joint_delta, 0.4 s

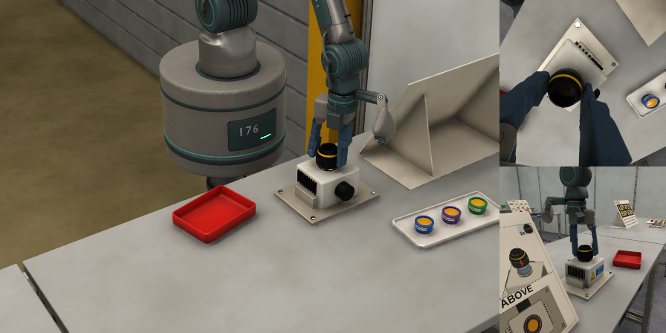R joints -3 30 118 -1 31 65, 507 23 113, 1 -1 -100, 87 50 0, 54. Torso joints 255. Base. Camera 1738 -910 1082, -73 42 -54, 50 86 -1

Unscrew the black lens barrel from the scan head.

R488488508508508340491 B500500500
